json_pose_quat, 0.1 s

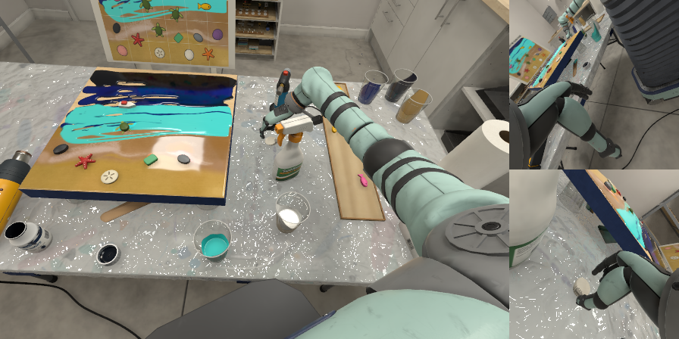R 556 -326 35, 0 0 -100, 32 95 0, 30, tips 13 10 104, 13 69 105, 5 36 62. L 271 518 101, -7 -3 -100, -41 91 0, 81, tips 13 16 100, 18 -95 101, 3 -95 102. Base. Head -25 50. Camera 118 -32 611, 49 -27 -83, -42 -91 5
{"right": {"position": [0.556, -0.326, 0.035], "rotation": [0.001, 0.164, 0.986, 0.000], "gripper": 0.030, "thumb": [0.013, 0.010, 0.104], "index": [0.013, 0.069, 0.105], "middle": [0.005, 0.036, 0.062]}, "left": {"position": [0.271, 0.518, 0.101], "rotation": [0.037, 0.210, -0.977, 0.008], "gripper": 0.081, "thumb": [0.013, 0.016, 0.100], "index": [0.018, -0.095, 0.101], "middle": [0.003, -0.095, 0.102]}, "base": [0.000, 0.000, 0.000], "head": [-0.435, 0.874]}

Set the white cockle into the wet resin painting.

{"right": {"position": [0.555, -0.325, 0.032], "rotation": [0.000, 0.175, 0.985, 0.000], "thumb": [0.013, 0.010, 0.105], "index": [0.013, 0.069, 0.106]}, "left": {"thumb": [0.013, 0.017, 0.100]}, "head": [-0.432, 0.873]}
